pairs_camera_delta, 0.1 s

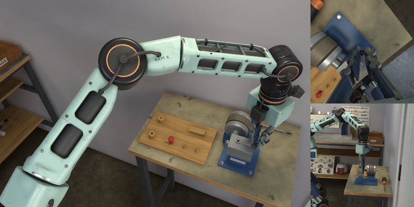R 307 109 784, 9 70 71, 58 54 -61, 12. Base. Camera 773, -8 -70 -71

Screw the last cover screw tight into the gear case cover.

position x=-1 y=+0 z=-1 rotation rx=-0.1 ry=+0.2 rz=+0.0 | base forward=+0 left=+0 turn_left=+0.0
